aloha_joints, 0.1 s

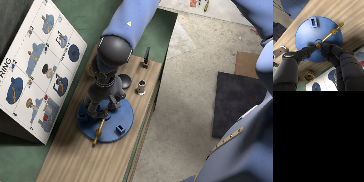R joints 114 8 -103 119 -70 16 136, 542 133 73, 0 0 -100, 41 91 0, 21, tips 0 -23 177, 15 22 178, -15 20 177. Torso joints 580. Camera 103 640 1428, 26 -40 -88, -78 -63 6
[1.998, 0.140, -1.801, 2.081, -1.215, 0.283, 2.369, 0.14, 0.000, -0.023, 0.177, 0.015, 0.022, 0.178, -0.015, 0.020, 0.177, 0.580]

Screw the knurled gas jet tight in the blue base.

[2.001, 0.138, -1.805, 2.078, -1.210, 0.286, 2.281, 0.15, 0.000, -0.023, 0.177, 0.015, 0.022, 0.178, -0.015, 0.022, 0.178, 0.580]
